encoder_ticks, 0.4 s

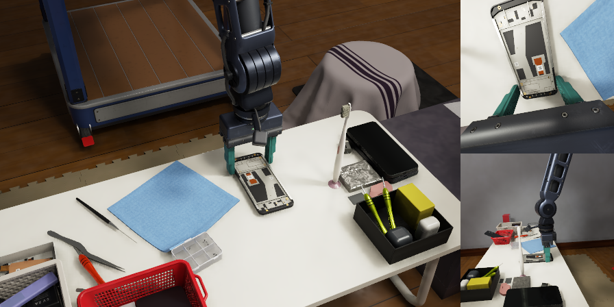R joints -8 89 1 72 -1 19 10, 878 23 15, 0 0 -100, -2 -100 0, 72. Camera 1554 -300 716, -68 28 -67, 39 92 -1
1962,3059,2054,2871,2034,2263,2161,72

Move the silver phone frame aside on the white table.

1962,3060,2054,2870,2034,2262,2161,85
